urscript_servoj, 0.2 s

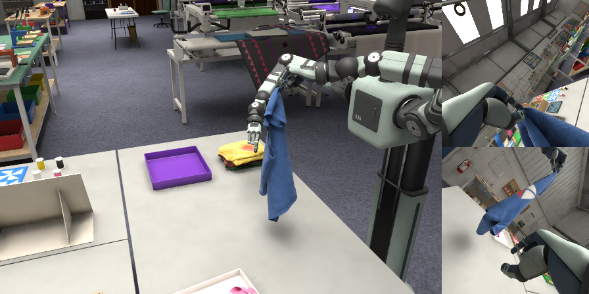R joints 119 65 33 111 -8 -20 -98, 491 -178 223, 24 44 -87, 41 76 50, 13, tips 13 21 104, 13 58 106, 5 36 63, -8 33 56. L joints 155 46 56 117 23 8 -42, 524 69 552, 55 -38 -75, -61 43 -67, 0, tips 14 -33 103, 14 -46 104, 6 -37 53, -8 -36 47. Torso joints 798. Base. Camera 1043 1065 893, -28 -86 -44, -95 32 -3
servoj([2.0684, 1.1317, 0.5817, 1.9306, -0.1438, -0.3516, -1.7125]) # right
rq_move(212) # right
set_thumb([0.013, 0.021, 0.104]) # right
set_index([0.013, 0.058, 0.106]) # right
set_middle([0.005, 0.036, 0.063]) # right
set_ring([-0.008, 0.033, 0.056]) # right
servoj([2.6979, 0.7982, 0.9737, 2.0358, 0.3945, 0.1441, -0.7316]) # left
rq_move(255) # left
set_thumb([0.014, -0.033, 0.103]) # left
set_index([0.014, -0.046, 0.104]) # left
set_middle([0.006, -0.037, 0.053]) # left
set_ring([-0.008, -0.036, 0.047]) # left
set_torso([0.798])
set_base([0.000, 0.000, 0.0000])

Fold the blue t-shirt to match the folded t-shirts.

servoj([2.0653, 1.1271, 0.5840, 1.9264, -0.1464, -0.3516, -1.7095]) # right
set_index([0.012, 0.058, 0.105]) # right
set_thumb([0.014, -0.043, 0.099]) # left
set_index([0.016, -0.035, 0.099]) # left
set_base([0.000, 0.000, -0.0002])
